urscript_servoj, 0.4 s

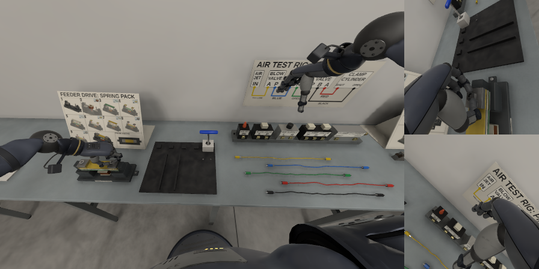R joints 2 111 11 117 95 -60 34, 467 -380 358, 0 0 -100, 100 0 0, 96, tips 15 -12 123, 21 106 124, 4 106 125, -13 107 122, -28 104 102. L joints 83 69 -103 93 122 -50 -68, 493 320 90, 0 0 -100, -29 96 0, 5, tips 18 -32 106, 18 -60 108, 6 -45 63, -10 -43 56, -22 -42 51. Torso joints 767. Base. Camera 126 -14 620, 65 -12 -75, -18 -98 0
servoj([0.0431, 1.9406, 0.1926, 2.0481, 1.6602, -1.0475, 0.5999]) # right
rq_move(0) # right
set_thumb([0.015, -0.012, 0.123]) # right
set_index([0.021, 0.106, 0.124]) # right
set_middle([0.004, 0.106, 0.125]) # right
set_ring([-0.013, 0.107, 0.122]) # right
set_little([-0.028, 0.104, 0.102]) # right
servoj([1.4429, 1.2092, -1.7936, 1.6186, 2.1350, -0.8767, -1.1781]) # left
rq_move(241) # left
set_thumb([0.018, -0.032, 0.106]) # left
set_index([0.018, -0.060, 0.108]) # left
set_middle([0.006, -0.045, 0.063]) # left
set_ring([-0.010, -0.043, 0.056]) # left
set_little([-0.022, -0.042, 0.051]) # left
set_torso([0.767])
set_base([0.000, 0.000, 0.0000])

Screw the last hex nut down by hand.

servoj([0.0415, 1.9419, 0.1944, 2.0450, 1.6633, -1.0478, 0.5972]) # right
servoj([1.4431, 0.9516, -1.7721, 1.2971, 2.2196, -1.4326, -1.9115]) # left
rq_move(255) # left
set_thumb([0.018, -0.037, 0.104]) # left
set_index([0.019, -0.053, 0.105]) # left
set_torso([0.766])
